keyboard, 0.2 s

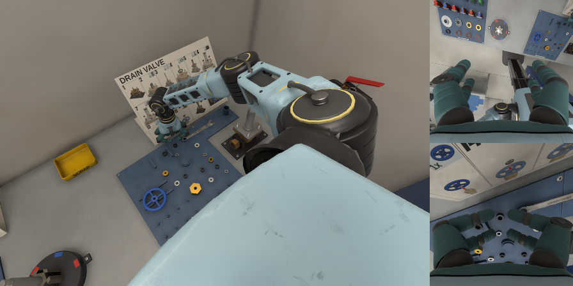R -170 697 458, 1 100 -1, 94 0 34, 17, tips 19 -17 110, 19 16 109, -19 16 109, -19 -16 109. L -416 90 -51, 0 100 0, 61 0 79, 100, tips 19 58 131, 19 -58 131, -19 -58 131, -19 58 131. Base. Head -52 58. Camera 731, 0 85 53, 100 0 0

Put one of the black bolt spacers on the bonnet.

R> a2 f6 x1 L> x1
